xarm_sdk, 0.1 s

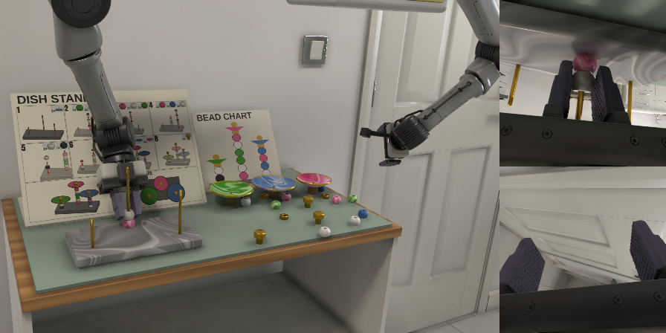R 249 -343 925, 83 -30 -47, 44 -16 88, 94. L 103 483 883, -57 0 -82, 0 -100 0, 24. Base. Camera -898 745 1304, 84 -46 -29, -46 -88 5
right.set_servo_cartesian([248.9, -343.2, 925.0, 117.9, -0.1, 70.3])
right.set_gripper_position(850)
left.set_servo_cartesian([103.0, 483.3, 883.4, -179.7, 34.7, 0.4])
left.set_gripper_position(214)
base.move(0.0, 0.0, 0.0)

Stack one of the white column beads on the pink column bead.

right.set_servo_cartesian([249.3, -343.6, 925.0, 117.9, -0.1, 70.3])
left.set_servo_cartesian([103.0, 483.4, 883.9, -179.7, 34.7, 0.4])
left.set_gripper_position(358)
base.move(0.0, -0.2, 0.0)
